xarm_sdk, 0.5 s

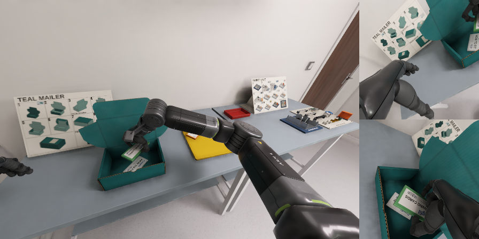R 511 9 121, -1 -1 -100, 70 71 -1, 32, tips 15 14 110, 16 79 110, 6 45 63, -10 42 56, -22 42 51. L 389 297 195, 0 0 -100, -100 0 0, 96, tips 15 12 123, 21 -106 124, 4 -106 125, -13 -107 122, -28 -104 102. Base. Head -20 29. Camera 116 -29 506, 79 -30 -54, -34 -94 3
right.set_servo_cartesian([510.6, 9.4, 121.0, -179.5, 0.0, 135.4])
right.set_gripper_position(288)
right.move_thumb(15.0, 14.2, 110.2)
right.move_index(15.7, 78.7, 109.9)
right.move_middle(6.4, 44.7, 62.7)
right.move_ring(-10.5, 42.2, 55.7)
right.move_little(-22.1, 41.9, 50.6)
left.set_servo_cartesian([389.3, 296.5, 194.9, 179.8, -0.1, -90.0])
left.set_gripper_position(850)
left.move_thumb(15.0, 12.0, 123.1)
left.move_index(21.1, -105.7, 124.2)
left.move_middle(4.0, -106.2, 125.3)
left.move_ring(-12.6, -106.9, 121.5)
left.move_little(-28.2, -104.4, 102.2)
base.move(0.0, 0.0, 0.0)
head.move(-19.9, 28.7)

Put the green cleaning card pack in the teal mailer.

right.set_servo_cartesian([523.5, 31.5, 39.8, -180.1, 0.1, 134.1])
right.set_gripper_position(150)
right.move_thumb(15.6, 21.5, 109.7)
right.move_index(16.5, 71.9, 108.3)
right.move_middle(6.4, 44.6, 63.2)
right.move_ring(-10.7, 42.4, 55.6)
right.move_little(-21.5, 41.4, 50.8)
left.set_servo_cartesian([388.5, 295.9, 195.1, 179.9, -0.1, -90.0])
base.move(0.0, -0.1, 0.0)
